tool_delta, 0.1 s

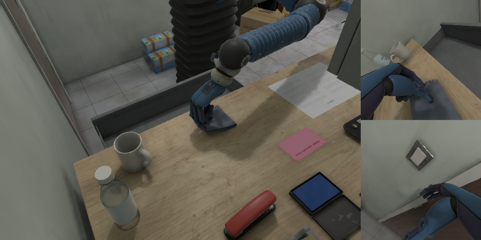R -610 260 1112, 0 100 0, -87 0 -49, 116, tips 15 -27 139, 23 111 142, 6 111 142, -11 112 137. L 30 601 602, 3 100 2, 87 -4 49, 9, tips 16 -23 145, 15 -59 142, 6 -35 79, -9 -31 70. Camera 777, -6 71 71, 100 9 0

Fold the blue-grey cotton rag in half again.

R499501501500500500500 L500501500507500500494t498497500i500506500m501500501r500500499
